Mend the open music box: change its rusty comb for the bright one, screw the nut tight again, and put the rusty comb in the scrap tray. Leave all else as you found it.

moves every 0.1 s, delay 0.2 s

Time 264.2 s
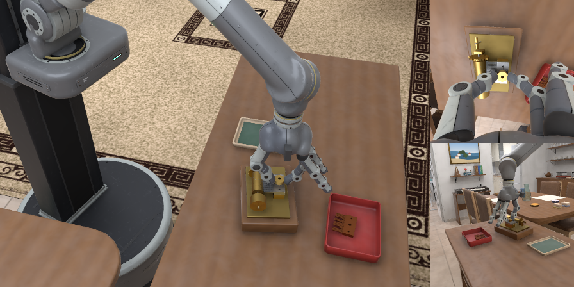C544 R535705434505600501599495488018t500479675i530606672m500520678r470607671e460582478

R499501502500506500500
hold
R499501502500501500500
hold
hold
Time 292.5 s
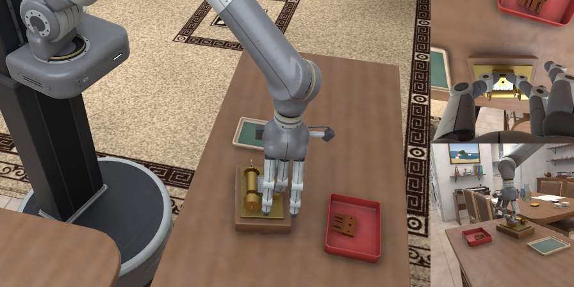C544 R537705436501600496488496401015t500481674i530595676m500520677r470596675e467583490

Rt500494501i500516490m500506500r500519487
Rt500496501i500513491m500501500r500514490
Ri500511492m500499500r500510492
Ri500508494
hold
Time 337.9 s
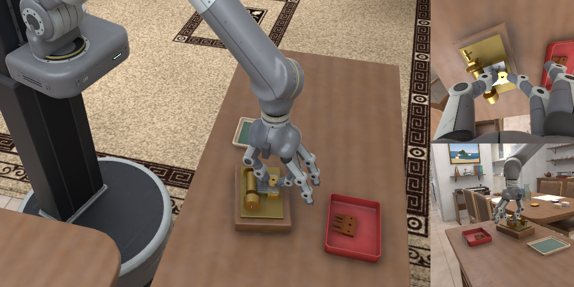C544 R531705434510599497589489455016t500480675i530594676m500519677r470595676e457577482

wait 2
Rt500519492m500471486
Rt500506498m500489497
Rt500499500m500501500
Rt500498500m500502500
Rt500497500m500503500
Rt500496500m500504500
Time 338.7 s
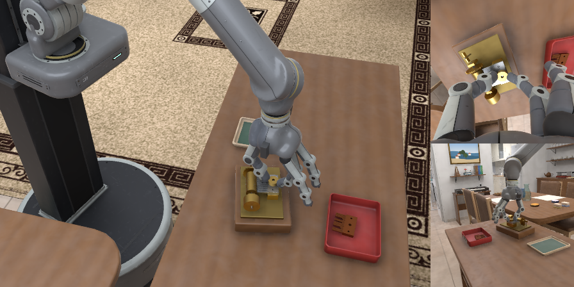C544 R531705434510599496587489452019t500478675i530594676m500521678r470595676e457577482

Rt500494500i500513493m500505500r500514492
Rt500493500i500517491r500522487
Rt500493501i500522488m500503500r500523486
Rt500493501i500515490r500516489
Ri500512491r500510492
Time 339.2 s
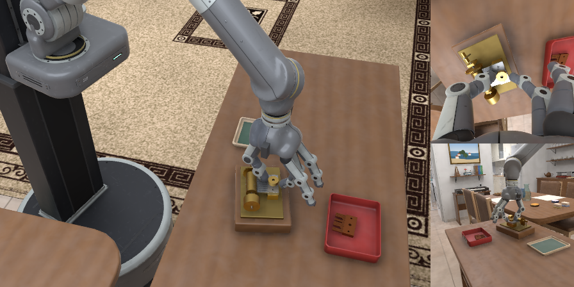C544 R532705434510599496587489452029t500474675i530603671m500526678r470605671e458577482

Ri500508493r500505495
R499501501500499500500t500496501i500507495r500505496
R499501501500495500500t500496502i500504497r500504496
R498501501499489500500t500497502r500503497
R498501501499483500500t500498502r500505496
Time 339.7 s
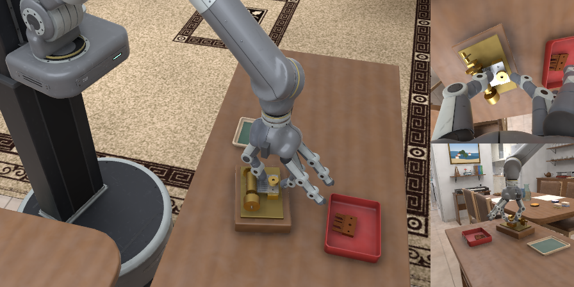C544 R532705434510599497587489452034t500469675i530623658m500527678r470621661e458577482

R498502500500478500500r500503497
R499502499500476499500t500500501r500504496
R499502499500475499500
R499502499500475500500r500501499
R499502499500475500500t500501500
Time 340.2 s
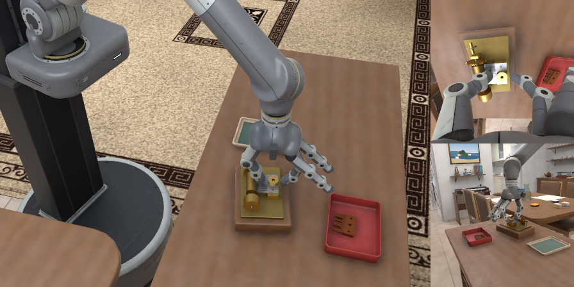C544 R531705434511599500598489484035t500468677i530624657m500527678r470624658e455577478

R499502499500475499500
R499502499500475499500
R499502500500475499500
R499502500500477499500t500501499
R499503500500481500500
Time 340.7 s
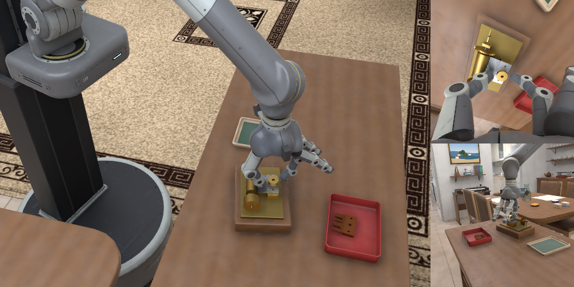C544 R531705433510599505594489531034t500469677i530624657m500527678r470625657e453579473

R499502500500486500500
R500502500500493499500
R499502500500498499500
hold
hold
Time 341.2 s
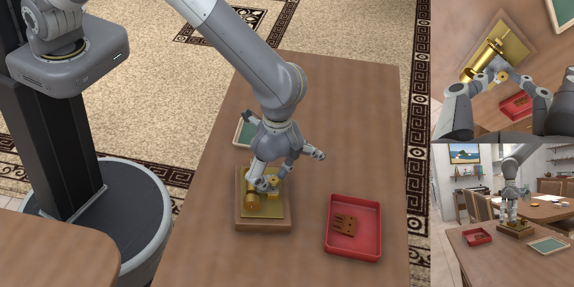C544 R532705432508599508581489558033t500471675i530624657m500527678r470625657e451580470

Rt500503500m500496500
R500501501
Rm500496500
Rt500504500m500496500
Rm500496500
Rm500496500
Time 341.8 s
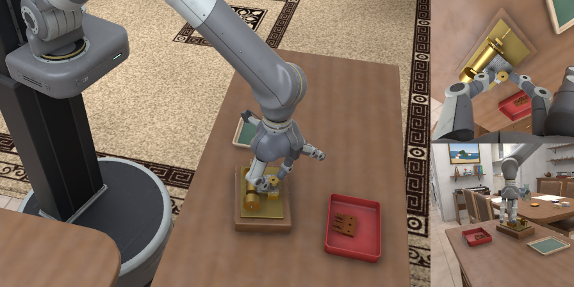C544 R532705432508599508580489558026t500473675i530624657m500523678r470625657e451580470

Rt500503501m500501500
Rt500503501m500501500
R499502501t500499500m500498499
Rt500508497i500497503m500483494r500496503
Rt500517492i500493506m500469486r500493506
Rt500525489m500461480r500493506
Ri500492506m500463481r500492506
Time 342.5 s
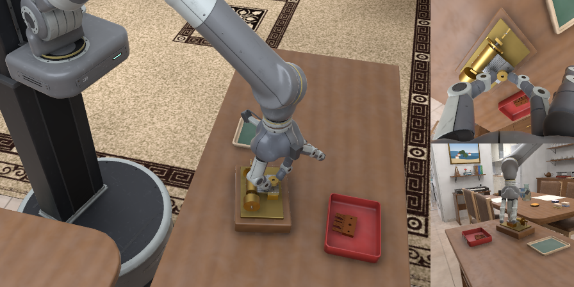C544 R532705432508599508580489558020t500477675i530623658m500520677r470623658e452580470

Ri500492506r500492506
Ri500492506r500492506
Ri500492505r500492505
R499501501500502499500i500492505r500492505
R498502501500505499500i500493505r500492505
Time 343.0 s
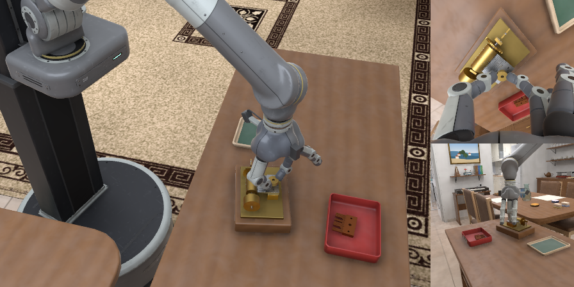C544 R532705432508599507581489558018t500478675i530612668m500519677r470612667e452580470

R498502501501509500500i500492505r500492505
R498502500501512500500i500495503r500492504
R498501501500513499500i500501499r500493503
R498501501500513499500i500501499r500495502
R498501501500511500500i500499500r500496502
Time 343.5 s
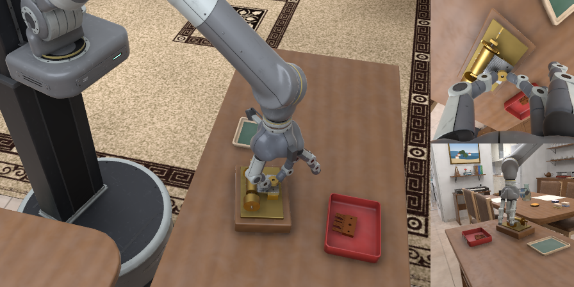C544 R532705432509599507589489545016t500479674i530601674m500519677r470599674e452580471

R498501501500508500500
R498501501500504500500i500497502
Rt500522490i500496502m500463481
hold
Ri500499500
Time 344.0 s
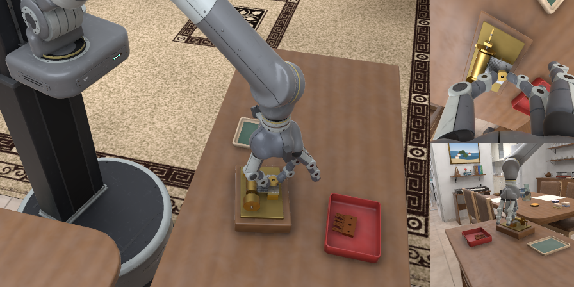C544 R531705432510599505594489531016t500479674i530600674m500519677r470594676e453579473

R498501501500501500500i500499500
R498501501500503500500
R498500501500506500500i500498501
R499500501500510500500
R499501501500512500500
R499500501500513500500
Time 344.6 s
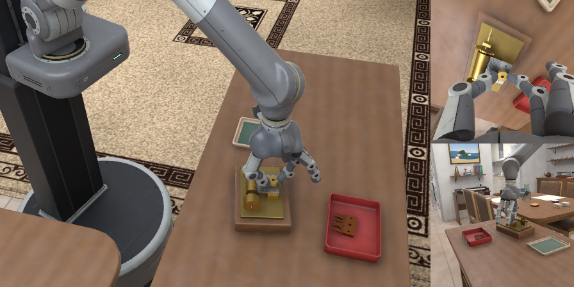C544 R531705432510599505596489526016t500479674i530597676m500519677r470594676e453579473

R499500501500513500500
R499500501500514500500
R499500501500513500500
R499500502499510499500
R499500502499508499500
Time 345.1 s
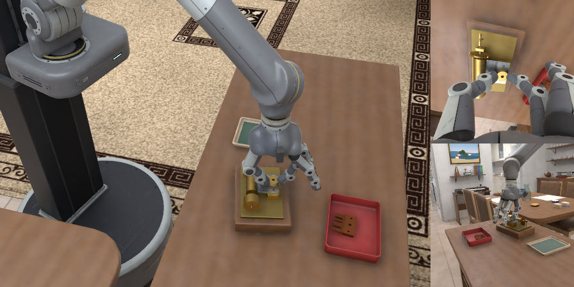C544 R531705433511599502599489499016t500479674i530596676m500519677r470594676e455578476

R499500501500504500500
hold
hold
R499500501500503500500
R498501502500506500500
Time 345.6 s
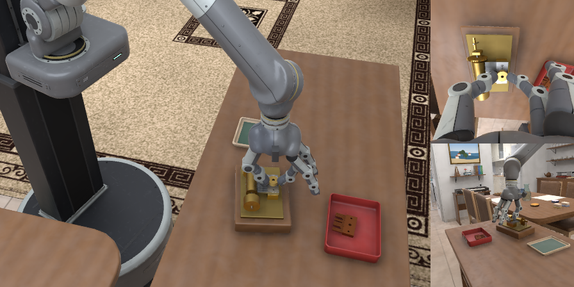C544 R531705433511599501599489490016t500479674i530596676m500519677r470594676e455577477

R499501502500510500500
R499500501500513500500
R499501501500513500500
R499501502500513500500
R499500502500513500500
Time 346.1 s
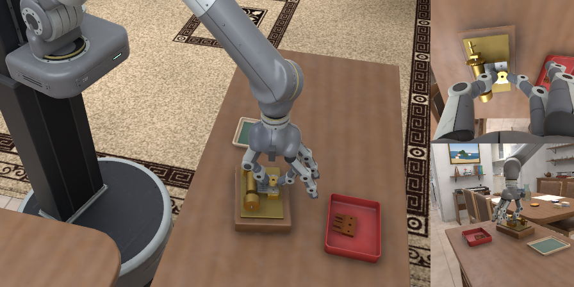C544 R531705434511599499596489476016t500479674i530596676m500519677r470594676e456577479

R499500502500513500500
R499501501499511500500
R499501501499507500500
R499501501500504500500
hold
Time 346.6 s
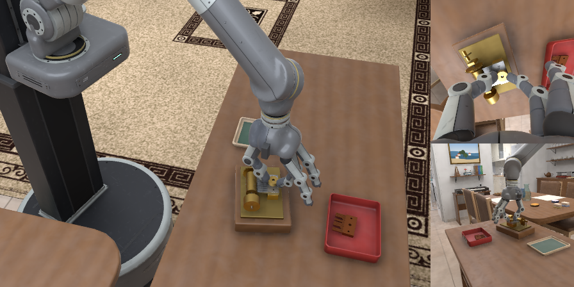C544 R531705434510599496587489452016t500479674i530596676m500519677r470594676e458577482

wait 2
Rt500511496m500480492
Rt500500501m500499500
Rt500498500m500501500
Rt500497500m500502500
Rt500496499m500503499
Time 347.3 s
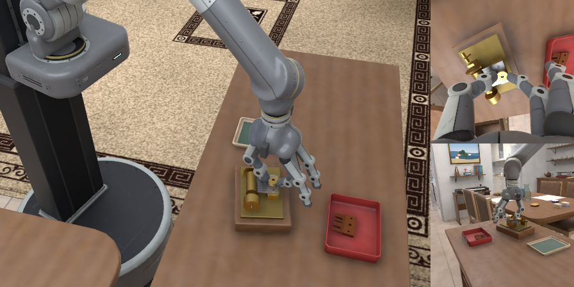C544 R531705434510599496586489450019t500478675i530596676m500520678r470594676e458577482

Rt500496500m500503500
Rt500496500m500503500
hold
Rt500496501m500501500
hold
R499501501500497499500
R499501501500492499500
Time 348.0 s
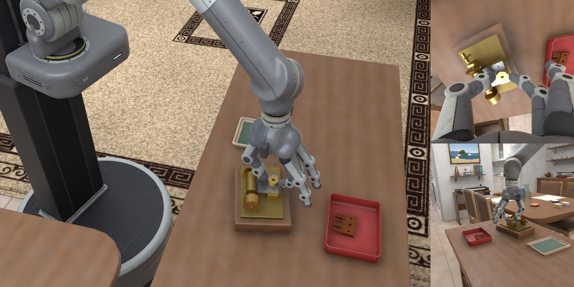C544 R531705434510599496586489450027t500474674i530596676m500524677r470594676e458577482

R499501501500486500500
R499501500499479500500
R499501500499476500500
R499501500500475500500
R499501500500475500500
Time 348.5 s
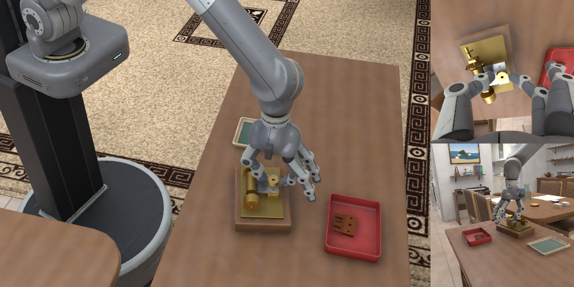C544 R531705434511599498595489470028t500473675i530596676m500524677r470594676e456577480

R499501500500475499500
R499501500500476499500
R499501500500476500500t500499500
R500501501500475500500
R499501500500475500500
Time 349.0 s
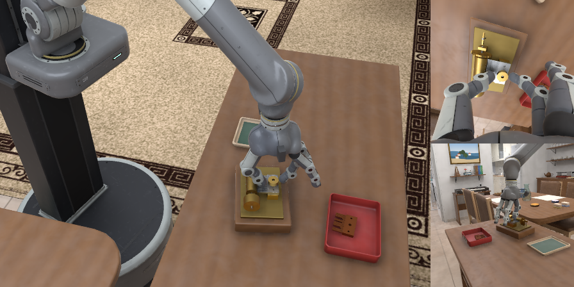C544 R531705433511599503598489517029t500472675i530596676m500524677r470594676e453578474

R499501500500479500500t500501500
R499500501500484499500
R500500501500490499500
R500500500500496500500
R499501501500499500500i500504498m500501500r500504498
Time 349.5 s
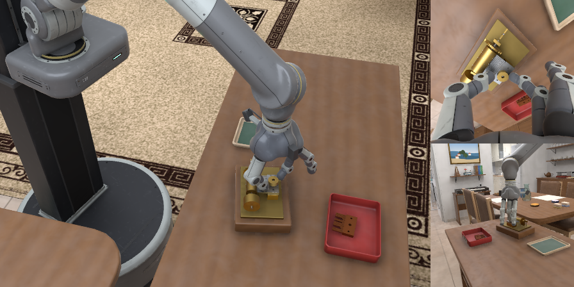C544 R531705432508599507582489555029t500472674i530596676m500524677r470594676e451580470

Ri500510495m500502500r500510495
Rt500500501i500513493r500513493
Rt500502502i500526482m500497501r500527482
Rt500502501
Rt500503501
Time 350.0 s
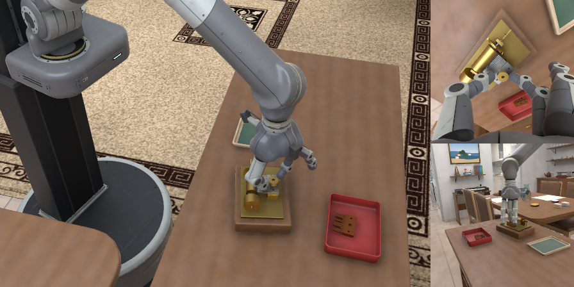C544 R531705432508599508580489559029t500473675i530604672m500526677r470602673e451580469

R500502501t500505500m500499500
hold
Rt500505500
Rt500505500
Rt500508497i500497502m500484494r500498502
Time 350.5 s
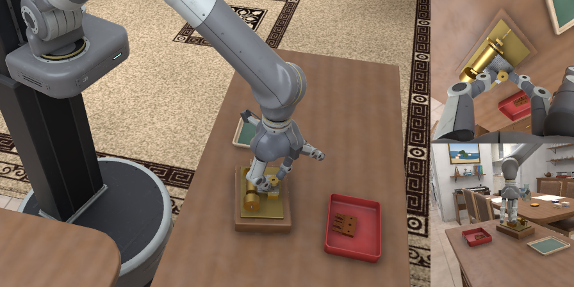C544 R531705432508599508580489559023t500477676i530625657m500524679r470624657e451580469

Rt500517493i500494505m500470487r500493506
Rt500524488i500493506m500459479
Ri500492506m500461480r500492506
Rt500524488i500492506m500461480r500492506
Rt500524489i500492506r500492506
R500501500500501499500i500492505r500492505
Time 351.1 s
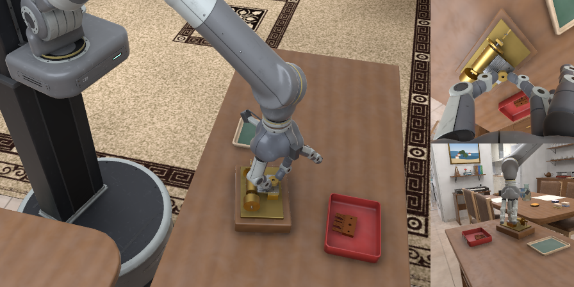C544 R531705432508599508580489558017t500480675i530616664m500520677r470616664e451580469

R500501500500504499500i500492505r500492505
R500501501500507499500i500492505r500492505
R499501501500510500500i500492505r500492505
R499501501500513500500i500492505m500463481r500492504
R499501502500513499500
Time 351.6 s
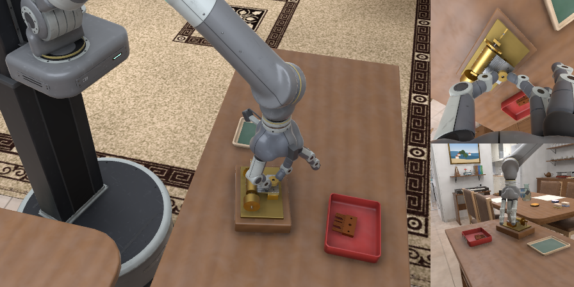C544 R531705432508599507586489550016t500480675i530604672m500520677r470604672e452579471

R499501502500513499500
R499501502500513500500i500499500r500496501
R499501501500511500500
R499501501500509500500
R499501501500506500500i500498501
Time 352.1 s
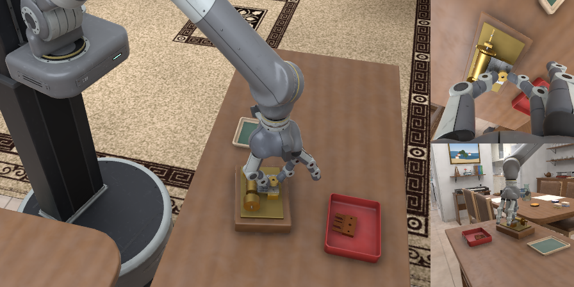C544 R531705433510599504595489529016t500480675i530598675m500520677r470596675e452578473

hold
hold
R500501501500502500500
R500501501500506500500
R500501501500509499500
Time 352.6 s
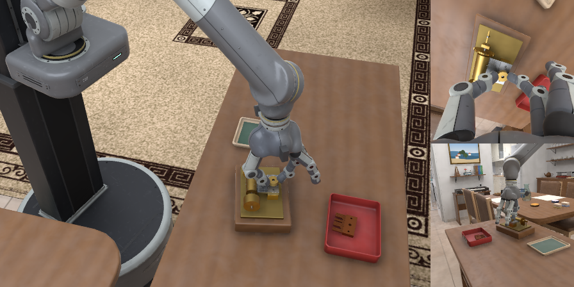C544 R531705433510599504597489522016t500480675i530596676m500520677r470594676e453578474

R500501502500511499500
R500501502500512500500
R500500501500513500500
R500500501500513500500
R500500501500512499500
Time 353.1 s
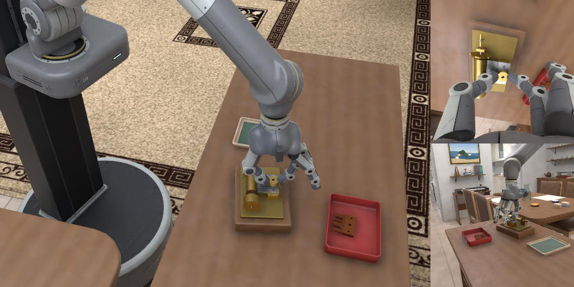C544 R531705433511599502599489503016t500480675i530596676m500520677r470594676e454578476

R500500501500509499500
R500500501500506500500
R500500501500504500500
hold
hold
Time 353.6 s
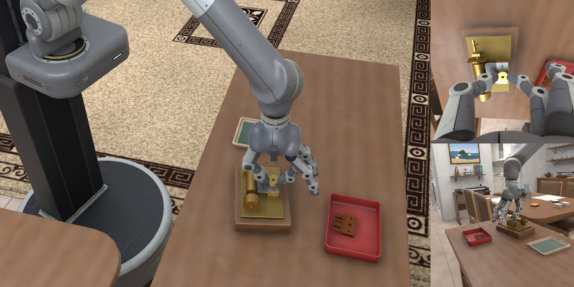C544 R531705434511599500598489485016t500480675i530596676m500520677r470594676e455577478

R500500500500502500500
R499500500500505500500
R499500501499509499500
R499500501499511499500
R500500501500512500500
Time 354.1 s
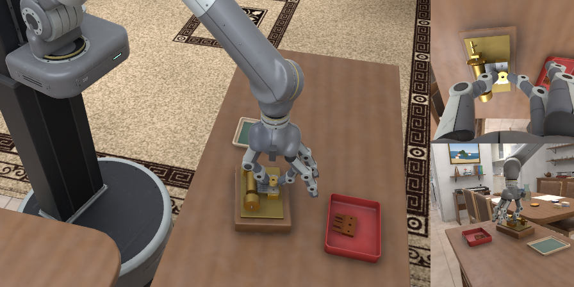C544 R531705434511599500597489479016t500480675i530596676m500520677r470594676e455577478

R500500500500512500500
R500500501500512500500
R500500501500512500500
R500500500500510500500
R500501500500507499500
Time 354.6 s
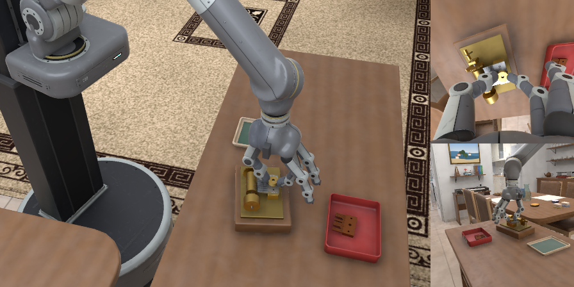C544 R531705434510599497590489457016t500480675i530596676m500520677r470594676e457577481

hold
R499501500499501500500
hold
hold
Rt500518492i500499500m500472487
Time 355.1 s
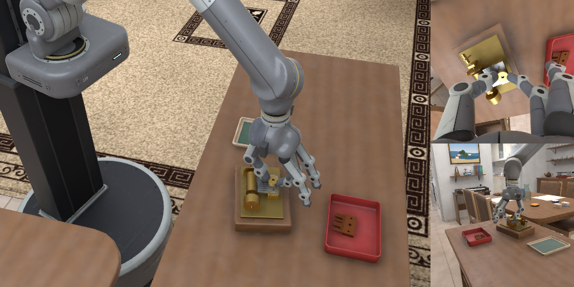C544 R531705434510599496585489449016t500480675i530596676m500520677r470594676e458577483

Rt500506498i500499500m500490497
Rt500499500i500501500m500501500
Rt500498500i500501500m500502500
R499501500t500497500m500503500
Rt500496500m500504500
Rt500494500i500514492m500505500r500514493
R499501501t500493500i500517490r500517491
Rt500492501i500516490r500521488
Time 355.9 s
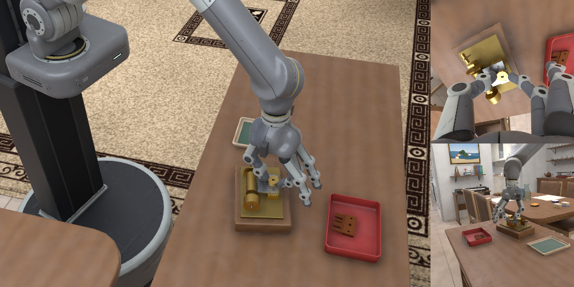C544 R531705434510599496585489449023t500476675i530596676m500523678r470594676e458577482

Rt500493501i500515490r500515490
Ri500513490r500512491
Rt500495501i500510492r500509493
R499501501500499500500i500506495
R499501501500494500500t500497502r500504497
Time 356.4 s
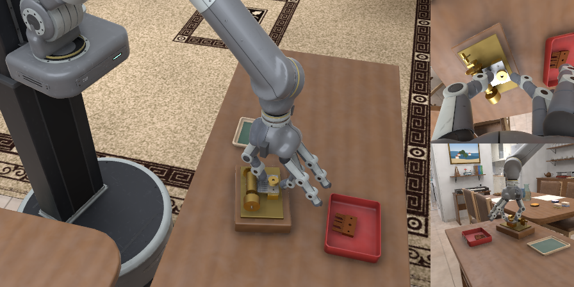C544 R531705434510599495585489449034t500470675i530620661m500527678r470619661e458577482

R498501501500489500500
R498502501500483500500t500499501
R499502501500477499500t500500501
R498502500500475499500
R498502500500474500500t500500501
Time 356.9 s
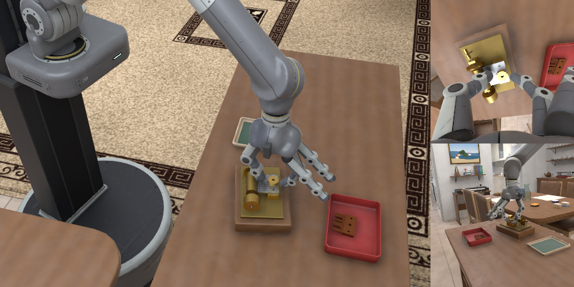C544 R531705434510599498592489463036t500468676i530625657m500527678r470625657e457577481

R499503500500474500500t500500501
R499503500500475499500
R499503499500475499500t500500501
R499503499500474499500t500499500
R499503500500474499500t500499500
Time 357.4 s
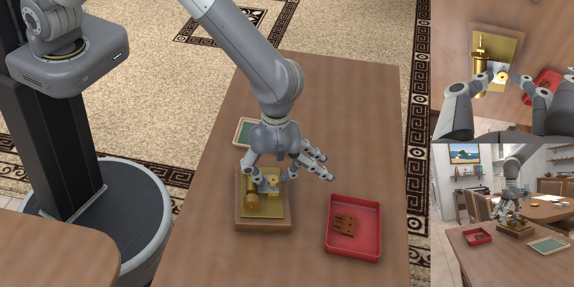C544 R531705433510599503599489511034t500470677i530625657m500527678r470625657e453578475

R499503501500476500500t500500499
R500503500500480500500
R500503500500485499500
R500502500500492499500
Rt500499501
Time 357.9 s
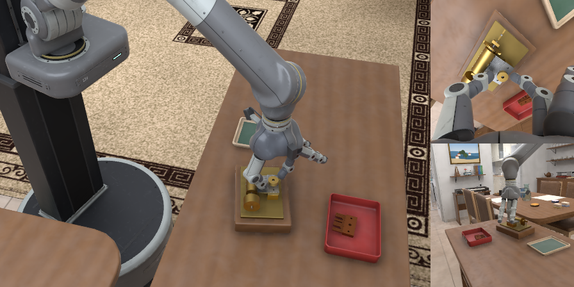C544 R531705432508599507584490553033t500471676i530625657m500527678r470625657e452580470

Rt500498501
hold
Rt500503501m500497501
Rt500504500m500496500
Rm500495500
Rt500505500m500494500
